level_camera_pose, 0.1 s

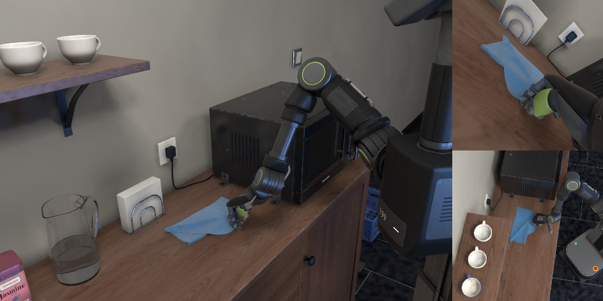R 13 676 1001, -1 100 -1, -68 0 73, 0, tips 17 44 111, 26 59 112, 6 59 113, -12 47 59, -26 45 53. Camera 690, -1 39 92, 100 3 0
R503669500499600499432500573000t500500500i500500500m500500500r500500500l500500500

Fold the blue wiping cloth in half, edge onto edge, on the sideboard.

R504669500499600499432500573000t501511495i499493498m500495499r500500498l500500498
